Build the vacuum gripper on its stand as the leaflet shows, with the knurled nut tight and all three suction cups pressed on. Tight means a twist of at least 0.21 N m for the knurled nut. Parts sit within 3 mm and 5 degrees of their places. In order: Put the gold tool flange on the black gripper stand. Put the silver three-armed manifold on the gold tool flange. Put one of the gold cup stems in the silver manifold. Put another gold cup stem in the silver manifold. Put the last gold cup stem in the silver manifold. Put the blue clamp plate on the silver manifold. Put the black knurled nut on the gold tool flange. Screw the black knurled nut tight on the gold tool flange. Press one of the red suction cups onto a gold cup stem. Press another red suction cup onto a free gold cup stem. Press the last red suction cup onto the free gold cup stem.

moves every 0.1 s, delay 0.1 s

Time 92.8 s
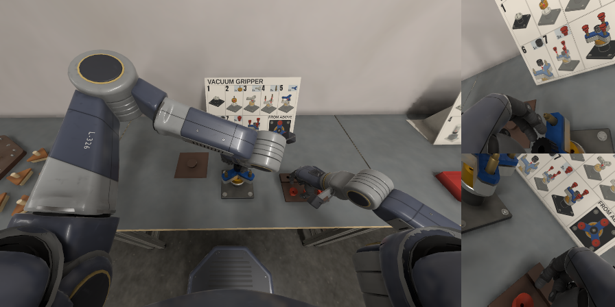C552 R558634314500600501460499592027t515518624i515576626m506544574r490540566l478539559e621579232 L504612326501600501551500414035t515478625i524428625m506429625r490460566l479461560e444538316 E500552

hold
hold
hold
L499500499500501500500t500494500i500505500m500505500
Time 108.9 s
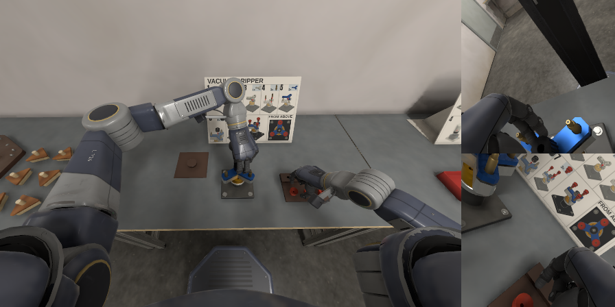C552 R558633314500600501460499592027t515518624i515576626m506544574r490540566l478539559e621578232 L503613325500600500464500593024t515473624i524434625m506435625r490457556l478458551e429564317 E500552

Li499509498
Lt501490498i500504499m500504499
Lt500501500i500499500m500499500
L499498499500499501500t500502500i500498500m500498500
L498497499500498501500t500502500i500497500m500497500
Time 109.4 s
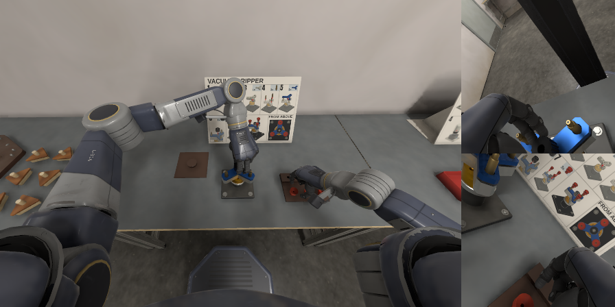C552 R558633314500600501460499592027t515518624i515576626m506544574r490540566l478539559e622578232 L503613325500600500464500593027t515475625i524433625m506434625r490457556l478458551e430564318 E500552

L498497499501485500500t500502500i500496500m500496500
L498498499501467500500i500498500e466502491
L498499500501455500500t500501499e458500487
L498499500500452500500m500498500r500501502l500501501e457495484
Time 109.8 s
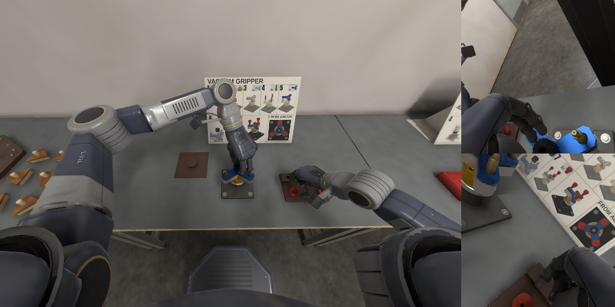C552 R558633314500600501460499592027t515518624i515576626m506544574r490540566l478539559e621578232 L503612325499600500435499576033t515478625i524430625m506430625r490457556l478458551e423564316 E500552

L499499499500451500500t500501500i500499500r500502504l501502503e460492482
L500500499501451500500r501503505l501502506e465483482
L500500499501455499500m501499500r500501506l500500504e475474485
L499499499500460499500i500499500l500500502e485467488
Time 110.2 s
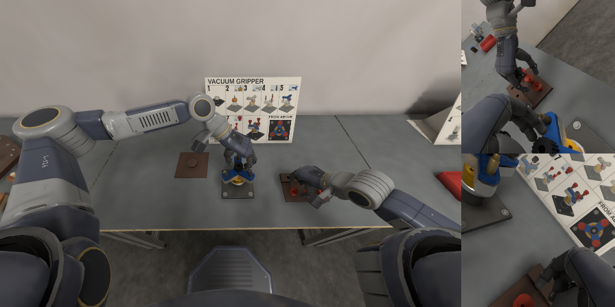C552 R558633314500600501460499592027t515518624i515576626m506544574r490540566l478539559e622578232 L503612325498600499401499514035t515479624i524429625m506429625r490460560l479461555e407560309 E500552

L499499499500464499500r500500504l500500502e497454491
L499500499500466499500r500500502e506451493
L499499499500468500500r500500502e511462496
L500500498500470500500r500500502l501500502e511484501
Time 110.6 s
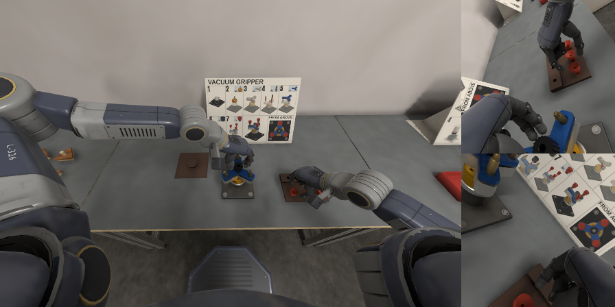C552 R558634314500600501460499592027t515518624i515576626m506544574r490540566l478539559e622579232 L503613325499600499410499456036t515479625i524428625m507428625r490459565l478460558e405538304 E500552

L500500499500468500500e513494506
L499499500500465500500e519496509
L499499500501463500500t500499500e526496512
L500499499501459500500e536497515
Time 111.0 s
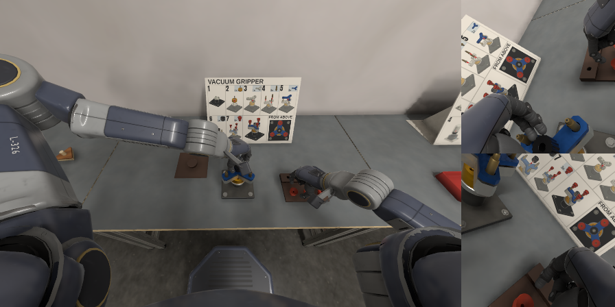C552 R559634314500600501460499592027t515518624i515576626m506544574r490540566l478539559e622578232 L503613325500600499438499422036t515479625i524428625m507428625r490460566l479461559e410536306 E500552

L500499499500454500500e546498517
L500500499500451500500e551501516
L500500499500451500500e552504513
L499500499500451501500e549508510
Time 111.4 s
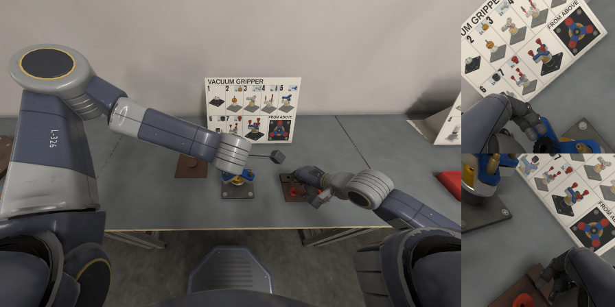C552 R558633314500600501460499592027t515518624i515576626m506544574r490540566l478539559e622578232 L504612326502600500502500400035t515478624i524428625m507428625r490460566l479461559e428535313 E500552

L499500498500455501500e543510507
L499501497500472501500e526507503
L498500498499490501500
L498500498499498500500
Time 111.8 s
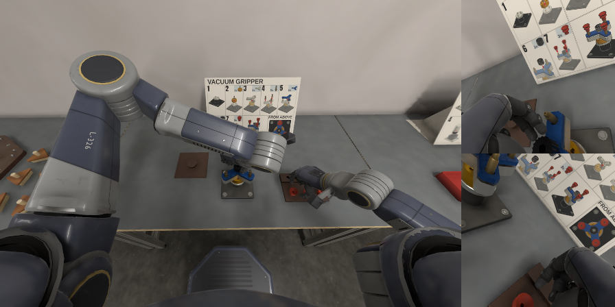C552 R558634314500600501460499592027t515518624i515576626m506544574r490540566l478539559e621578232 L503612326501600501552500414035t515478624i524428625m507428625r490460566l479461559e444539316 E500552

hold
L499500499
Lt500495500i500503500m500504500
L500501499500501500500i500504500
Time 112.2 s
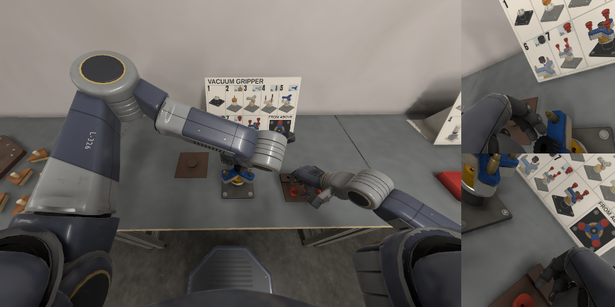C552 R558633314500600501460499592027t515518624i515576626m506544574r490540566l478539559e622578232 L503612325501600500552500415034t515477625i524429625m507429625r490460566l479461559e445539316 E500552

L500502499t500495500m500505500
L499502499500502500500t500496500i500504500m500505500
L499502499500502500500t500500499i500504500m500499500
L499502499500502500500t501494499i499501500m500502499r500500499
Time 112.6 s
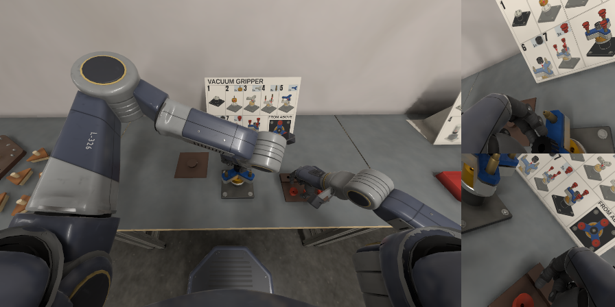C552 R558633314500600501460499592027t515518624i515576626m506544574r490540566l478539559e622578232 L504613326501600500550500414027t515474625i524432625m507433625r490460566l479461559e445539316 E500552

Lt502482495i499506498m499507497r500500497l500500498
L499500499500501500500t503473491i498511497m499513495
L499499499500505500500t502477492i499510497m499511496r500500497l501500497
L499499500500521500500t501480494r500500497
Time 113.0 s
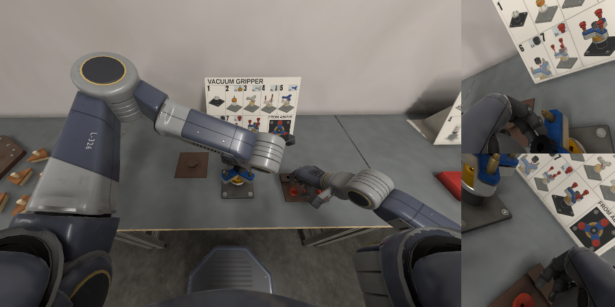C552 R558633314500600501460499592027t515518624i515576626m506544574r490540566l478539559e621578232 L504613325501600500548500412024t516471624i524433625m506433625r490460564l479460558e444539317 E500552

L499499500500539500500r500500497l501499498e465491495
L498499500500547499500t501479493r500500497l500500498e455489491
L499499499500548499500t502477492i498510497m500511496r500500497l500500498e450494489
L499499499500547499500t502475491i498511497m500512496l500500498e450499486
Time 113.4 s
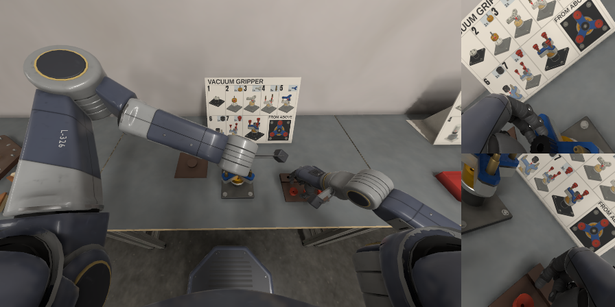C552 R558634314500600501460499592027t515518624i515576626m506544574r490540566l478539559e622579232 L504614325500600499492499400024t515472624i524433625m505433625r490460561l479460555e432537314 E500552

L499499499500547499500r500499497l500499498e453501483
L500499499501542499500l500499498e462502484
L500499499500536499500t501476492l500499498e475499486
L500499499500533500500t501477492m501511496r499499498e481502490
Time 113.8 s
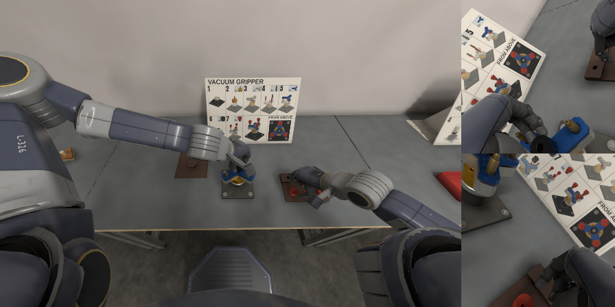C552 R559634314500600501460499592027t515518624i515576626m506544574r490540566l478539559e622579232 L504614325500600499433499426023t515471624i523433625m505433625r490459558l479459552e413536308 E500552

L500499499500532499500
L500499499500531499500t501479493i499510497l500499499
L500499499500530499500t501480493i499509497m500510496r500498499e485543503
L500499499500533500500t501482495i499507498m500509497e488567506
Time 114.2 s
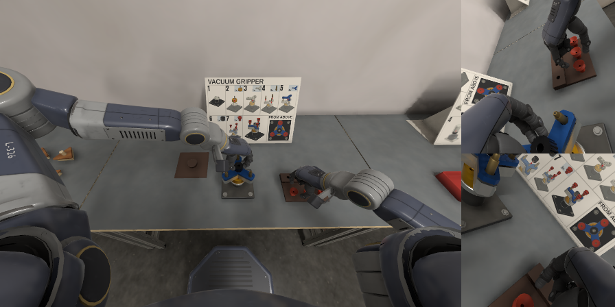C552 R558634314500600501460499592027t515518624i515576626m506544574r490540566l478539559e622579232 L504614325500600499406499465024t515472624i524434625m506433625r490458556l478458551e405540305 E500552

L500499499500537500500t501481494i499507498e500569507
L499500499500541500500t501479493i499508498m500510496
L500500499501545500500
L500500499501547501500
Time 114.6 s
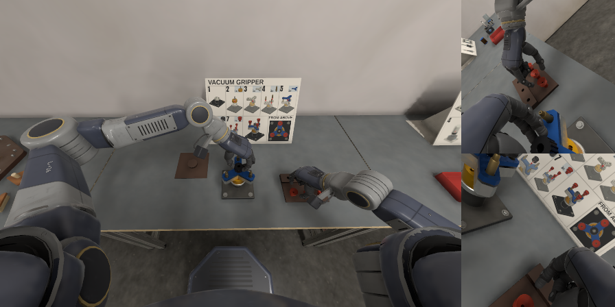C552 R559634314500600501460499592027t515518624i515576626m506544574r490540566l478539559e622579232 L503614325500600499402500521024t515472624i524434625m507433625r490457556l478458551e405566307 E500552

L500500498500548501500t501477493i498509498m499511496e541505519
L500500498500549501500t501477492i498510497e544497518
L500499498500549501500e546489516
L500499498500539501500e540489512
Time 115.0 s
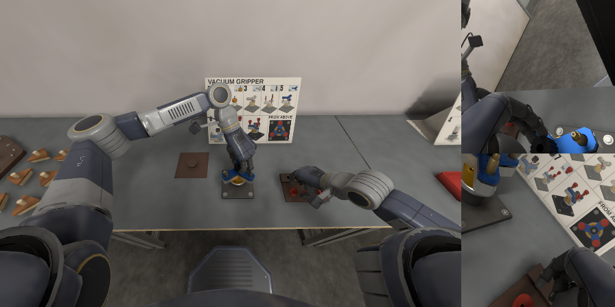C552 R559634314500600501460499592027t515518624i515576626m506544574r490540566l478539559e622579232 L503614325500600500440500580024t515472624i523434625m506433625r490457556l478458551e420569315 E500552

L500499498500520501500e521495505
hold
L499499498501502501500
hold
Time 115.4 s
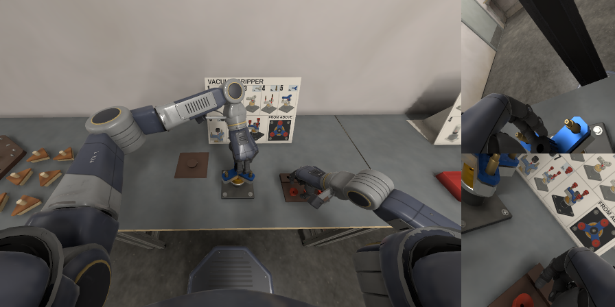C552 R558634314500600501460499592027t515518624i515576626m506544574r490540566l478539559e622578232 L503614325500600500464500593023t515472624i523434625m506433625r490457556l478458551e430566318 E500552

hold
L499499498500499501500t500487497i499505499m500506498
L499498498t500499500i500501500m500501500
L498497498501499501500t500501500i500499500m500499500
